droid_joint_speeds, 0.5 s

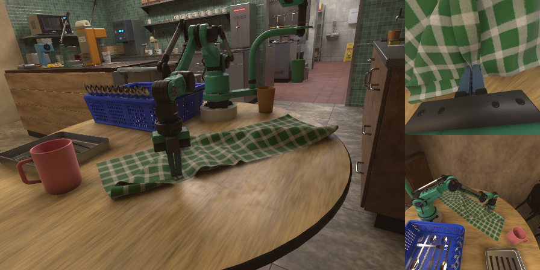R joints 29 63 120 1 90 -29, 393 -218 16, 0 1 -100, 0 100 1, 2. Camera 868 -243 278, -91 18 -36, 22 97 -8

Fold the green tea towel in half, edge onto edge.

[0.00, -0.15, -0.14, 0.00, 0.00, 0.00, 0.99]
